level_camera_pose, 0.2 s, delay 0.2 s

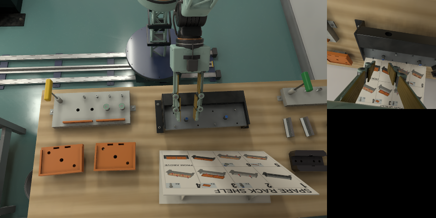R 131 757 243, 5 67 -74, 100 1 7, 51. Base. Camera 871, 6 94 32, 100 -6 0
R533689311505567426600501507051 B500500500

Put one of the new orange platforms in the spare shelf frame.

R512687307498581441600503500092
